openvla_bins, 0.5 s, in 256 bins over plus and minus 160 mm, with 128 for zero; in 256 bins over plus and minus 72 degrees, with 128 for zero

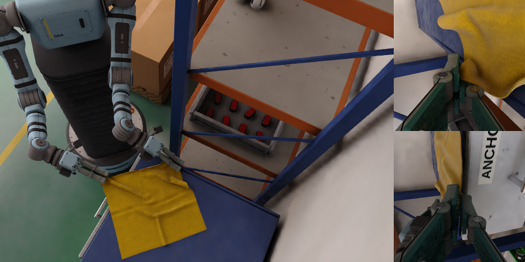R -331 160 1261, 89 42 20, -34 29 90, 2. L -70 122 1296, 78 55 31, -47 18 86, 0. Camera 2367, 8 -41 -91

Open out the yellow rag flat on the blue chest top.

128 128 128 128 128 128 0 130 114 122 130 124 131 1
